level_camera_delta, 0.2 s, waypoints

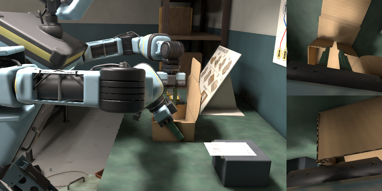R 125 368 866, 60 80 -2, 3 0 100, 9. L 110 318 1076, -2 100 -9, 100 1 -1, 27. Base. Camera 1253, 0 26 97, 100 -1 0

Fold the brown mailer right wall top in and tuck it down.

R502510502500499497497 L500495510502467503501 B500500501
